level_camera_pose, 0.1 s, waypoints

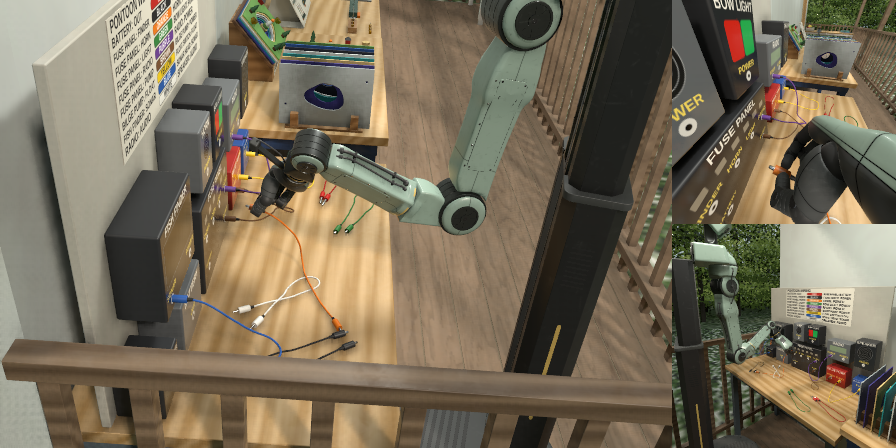R -131 794 1265, -50 86 -7, 13 16 98, 1, tips 23 41 129, 25 67 131, 8 54 76, -14 52 67. Base. Camera 964, 3 54 84, 100 -6 0
R467699566450586493513516598001t500500500i500500500m500500500r500500500 B500500500

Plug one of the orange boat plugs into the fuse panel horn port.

R456712571450586489508517598000t501509496i502491495m500499501
